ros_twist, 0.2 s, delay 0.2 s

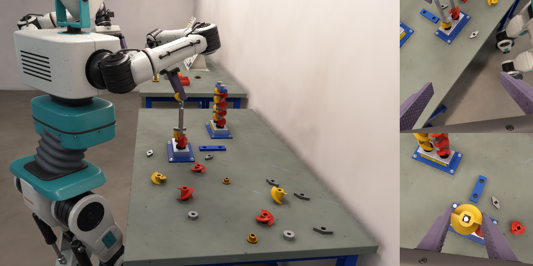R 499 -77 252, 37 -20 -91, -48 -88 0, 53. L 421 250 349, 0 -42 -91, -100 0 0, 128. Base. Camera -541 -990 629, 74 57 -37, 62 -78 5

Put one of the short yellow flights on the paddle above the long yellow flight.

right_twist: {linear: {x: 0.000, y: 0.000, z: -0.137}, angular: {x: 0.00, y: 0.00, z: 0.00}}
right_gripper: {position: 0.043}
left_twist: {linear: {x: 0.000, y: 0.000, z: 0.000}, angular: {x: 0.00, y: 0.00, z: 0.00}}
left_gripper: {position: 0.128}
cmd_vel: {linear: {x: 0.000, y: 0.000}, angular: {z: 0.00}}
